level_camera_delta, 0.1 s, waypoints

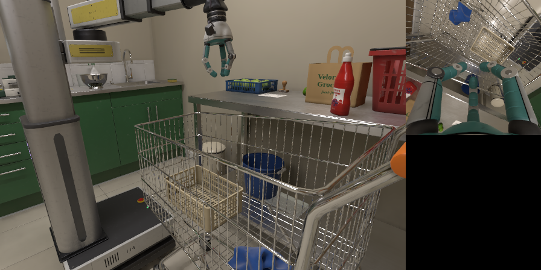R 59 35 772, 7 99 -9, -65 11 75, 28, tips 0 -22 147, 19 11 147, -19 11 147. Camera 1112, -1 31 95, 100 3 0

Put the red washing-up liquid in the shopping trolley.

R500461500501500501501t500500500i500500500m500500500
